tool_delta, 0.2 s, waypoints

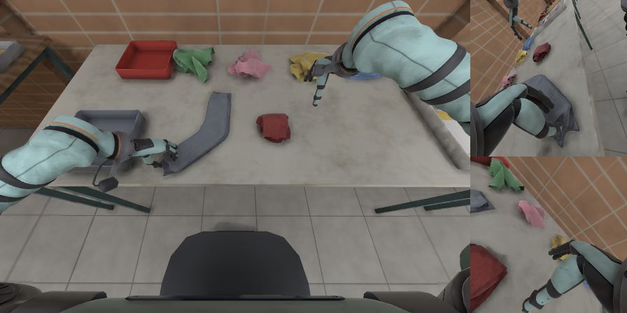R 219 316 377, 0 100 0, 0 0 100, 81, tips 13 -10 103, 18 89 104, 3 90 105. L -197 409 195, 0 100 -1, -79 0 -61, 27, tips 12 -20 104, 18 -59 105, 4 -60 105. Base. Head 0 49. Camera 446, 0 89 46, 100 0 0

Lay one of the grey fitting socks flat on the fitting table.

R500500500t500500500i500500500m500500500 L497487511501499498501t500500500i500499500m500500500 B500500500
